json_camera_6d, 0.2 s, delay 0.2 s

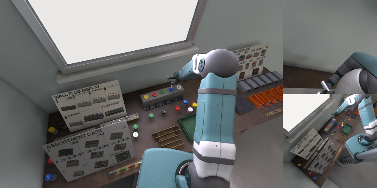R 240 -82 963, -11 57 82, 25 -78 57, 0, tips 15 37 124, 16 56 125, 7 44 65. Base. Camera 910, 0 -58 -82
{"arm": {"position": [0.240, -0.082, 0.963], "rotation": [-0.961, -0.271, 0.057, 0.254, -0.778, 0.574], "gripper": 0.000, "thumb": [0.015, 0.037, 0.124], "index": [0.016, 0.056, 0.125], "middle": [0.007, 0.044, 0.065]}, "base": [0.000, 0.000, 0.000]}

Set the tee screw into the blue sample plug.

{"arm": {"position": [0.241, -0.079, 0.967], "rotation": [-0.961, -0.269, 0.055, 0.252, -0.785, 0.566], "gripper": 0.000, "thumb": [0.016, 0.043, 0.123], "index": [0.017, 0.049, 0.123], "middle": [0.007, 0.044, 0.065]}, "base": [0.000, 0.000, 0.000]}
